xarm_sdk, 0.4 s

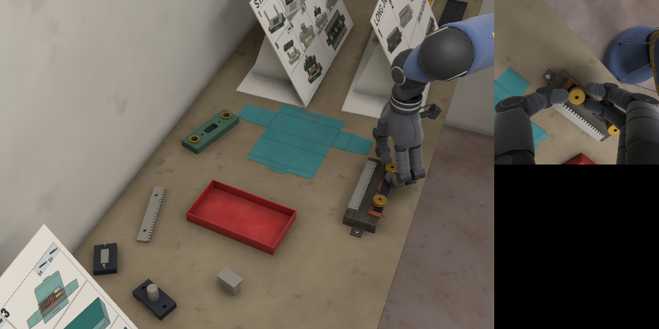R 527 -231 45, 0 0 -100, -87 50 0, 25, tips 0 -24 159, 15 23 160, -15 23 160. Base. Camera 86 670 987, 50 -52 -69, -73 -69 -1
arm.set_servo_cartesian([527.1, -231.0, 44.5, 180.0, -0.1, -119.7])
arm.set_gripper_position(137)
arm.move_thumb(0.0, -24.1, 158.6)
arm.move_index(15.2, 22.9, 160.3)
arm.move_middle(-15.2, 22.9, 160.3)
base.move(0.0, 0.0, 0.0)

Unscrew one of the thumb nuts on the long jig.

arm.set_servo_cartesian([527.6, -230.5, 44.9, 179.9, -0.1, -147.7])
arm.set_gripper_position(134)
arm.move_thumb(0.0, -24.1, 158.8)
arm.move_index(15.2, 23.0, 160.2)
arm.move_middle(-15.2, 23.1, 160.2)
base.move(-0.1, 0.1, 0.0)
